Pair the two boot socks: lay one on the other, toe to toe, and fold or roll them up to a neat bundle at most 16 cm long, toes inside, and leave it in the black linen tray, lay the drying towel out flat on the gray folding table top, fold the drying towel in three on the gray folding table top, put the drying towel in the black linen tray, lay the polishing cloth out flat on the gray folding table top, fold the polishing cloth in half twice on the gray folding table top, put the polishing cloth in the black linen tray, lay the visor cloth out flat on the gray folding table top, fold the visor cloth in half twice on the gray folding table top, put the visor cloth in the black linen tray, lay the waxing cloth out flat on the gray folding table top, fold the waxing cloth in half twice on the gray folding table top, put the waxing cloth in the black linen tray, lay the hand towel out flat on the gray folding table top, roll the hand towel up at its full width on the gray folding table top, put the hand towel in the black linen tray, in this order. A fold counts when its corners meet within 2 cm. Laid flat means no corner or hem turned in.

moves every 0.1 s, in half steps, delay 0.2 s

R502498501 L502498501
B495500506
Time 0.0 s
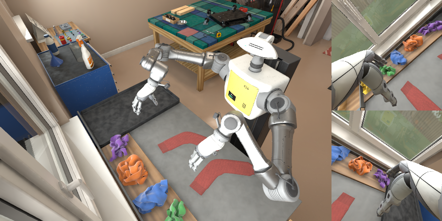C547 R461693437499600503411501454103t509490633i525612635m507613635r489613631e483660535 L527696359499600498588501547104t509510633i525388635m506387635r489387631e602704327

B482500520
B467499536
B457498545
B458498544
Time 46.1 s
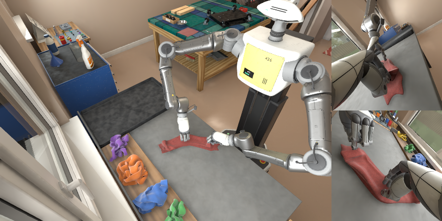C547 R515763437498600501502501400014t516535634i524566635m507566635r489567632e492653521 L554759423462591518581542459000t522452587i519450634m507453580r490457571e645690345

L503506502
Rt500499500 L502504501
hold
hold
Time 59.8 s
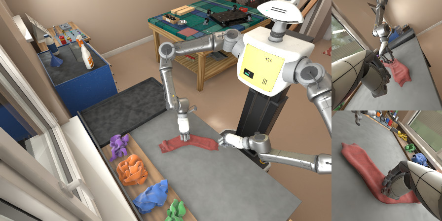C547 R515764437498600501502501400005t517540634i525561635m507562635r489558632e492653520 L567745408462591518581542459000t522452587i519449634m507453580r490457571e665677338

L516488450500494497500
L524482421498492496500
R503498502 L531482404497490493500
R503496502 L531480400497488490500
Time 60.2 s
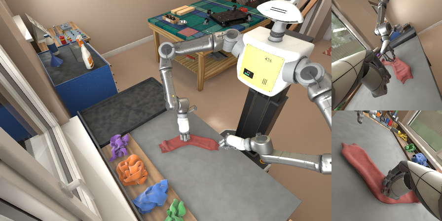C547 R515764437498600501502501400005t517540634i525561635m507562635r489558632e492653520 L568744403463591517583541461000t522452587i519449634m507453580r490457571e669675337

R500494503 L528480405497488490500
R500492503 L525482412497488490500
R502492501 L525486420496488492500
R502490501 L522486427496488492500
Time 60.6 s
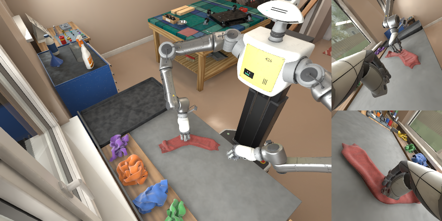C547 R515763437498600501502501400005t517540634i525562635m507562635r489558632e492653520 L575740383468594513588535467000t522452587i519449634m507453580r490457571e683666338

R503488502t499497501i500502500m500502500r500507500 L520486433496488492500
R502486504t499495501i500504500m500504500r500509500 L516488443497488490500
R502486501 L514490452497490490500
R502486501 L512490462496488492500
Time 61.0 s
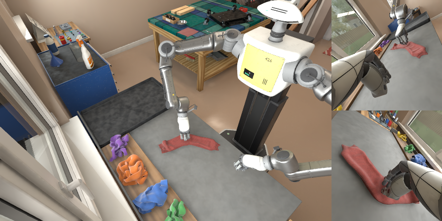C547 R515761437498600501502501400006t517539634i525562635m507562635r489559632e492651521 L580737366472596508592529474000t522452587i519449634m507453580r490457571e689658338

R502484501 L511492471496488492500
R502482504 L505494482497490490500
R506484502499502502500 L502496490497490493500
R522480496499508504500 L502496497498494496500
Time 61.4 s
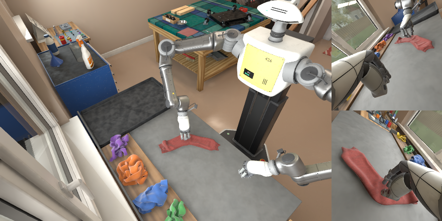C547 R515758437498600501502501400014t516535635i525566635m507566635r489566632e492649521 L582736357478597504596522482000t522452587i519449634m507453580r490457571e689649337

R541474490500514507500
R559466483500518510500
R568464477500518510500
R560468476500516507500
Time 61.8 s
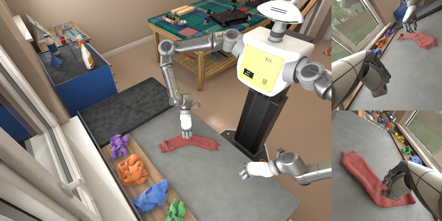C547 R519754436495600501496501400014t516535635i525566635m507566635r489566632e492653525 L583735356481598502597519486000t522452587i519449634m507453580r490457571e685644336

R547476482501512506500
R526488491
hold
R502498501
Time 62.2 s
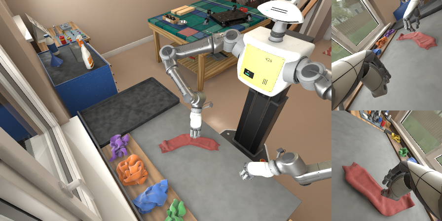C547 R531748431490599502485501401014t516535635i525566635m507566635r489566632e494661522 L583735355481598502597519486000t522452587i519449634m507453580r490457571e685644336

hold
hold
hold
Rt500498500i500502501
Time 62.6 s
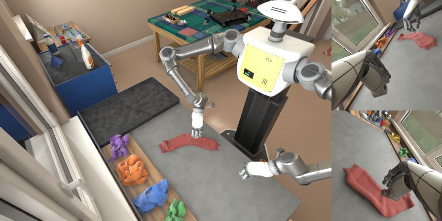C547 R532748431490599503484501401014t516535635i525566635m507566635r489566632e494661520 L583735356481598502597519485000t522452587i519449634m507453580r490457571e685644336

Rt498489502i499514503m499492494r500496497
Rt495474502i496530503m499480474r499481482
Rt494463499i493538499m500481457r500476462
Rt495466496i494531495m501491457r501483451
Ri495517495m501499475r501496460
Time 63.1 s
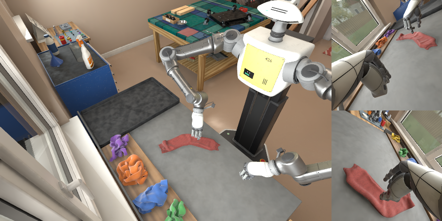C547 R532748431490599503484501401035t513518637i523588639m505550618r488553620e494661520 L583735356481598502597519486000t522452587i519449634m507453580r490457571e685644336

Rm501500490r500500481
Rm500501495r500500494
Rr500501497
hold
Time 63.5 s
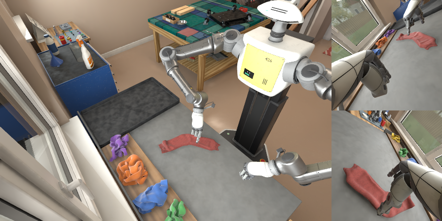C547 R532748431490599503484501401069t509491633i517607636m507546583r489542574e494661520 L583735356481598502597519485000t522452587i519449634m507453580r490457571e685644336

R513498499499502502500t501507501i499500500r500501498
R531500490501504506500t502510501i500496500
R554502482503506510500t502512501i500493500
R575502477504508512500t502510500i500491499
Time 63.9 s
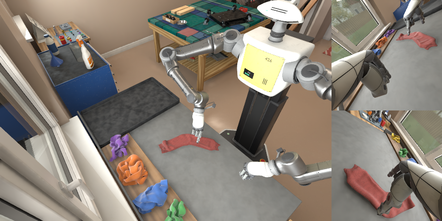C547 R534748430489599503483501401067t509494633i516607636m506547580r489544571e494662520 L583735356481598502597519485000t522452587i519449634m507453580r490457571e685644336

R584504474504510515500t501505500i500493499
R583508473503510517500t501504500i500498500
R572510477503510517500i500499500
R560512481505510518500i500499500
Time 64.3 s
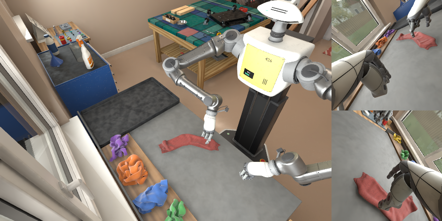C547 R549749425480598506477502403050t511505634i516596635m506547580r489544571e498671505 L583735356481598502597519486000t522452587i519449634m507453580r490457571e685644336

R546514486506510516500
R531516490506510516500e539520434
R518518495502508514500e528506449
R508520499e516498467
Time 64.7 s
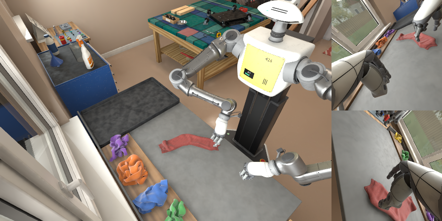C547 R560752421470595511470502405048t511507634i516595635m506547580r489544571e507681487 L583735356481598502597519485000t522452587i519449634m507453580r490457571e685643336

R502524501
R499528504
R499528504
R500524503
